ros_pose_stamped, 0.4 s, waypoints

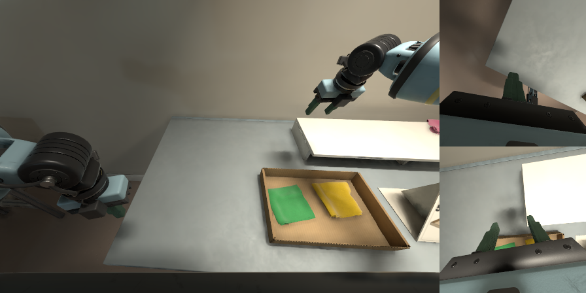R 636 -349 271, 36 1 -93, 5 -100 1, 60. L 322 258 171, 0 0 -100, 22 -98 0, 0. Base. Head 0 46. Camera 163 0 575, 70 0 -72, 0 -100 0
right_pose: {position: {x: 0.6355, y: -0.3491, z: 0.2708}, orientation: {x: -0.983, y: -0.025, z: -0.183, w: 0.000}}
right_gripper: {position: 0.0601}
left_pose: {position: {x: 0.3216, y: 0.2576, z: 0.1712}, orientation: {x: -0.994, y: -0.111, z: 0.002, w: 0.001}}
left_gripper: {position: 0.0000}
base: {forward: 0.0000, left: 0.0000, turn_left: 0.000}
head: {pan: -0.001, tilt: 0.798}

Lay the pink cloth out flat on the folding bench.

right_pose: {position: {x: 0.6403, y: -0.3520, z: 0.2756}, orientation: {x: -0.982, y: -0.002, z: -0.189, w: 0.002}}
left_pose: {position: {x: 0.3220, y: 0.2577, z: 0.1708}, orientation: {x: -0.994, y: -0.111, z: 0.002, w: 0.001}}
base: {forward: 0.0000, left: 0.0001, turn_left: 0.000}
head: {pan: -0.008, tilt: 0.800}
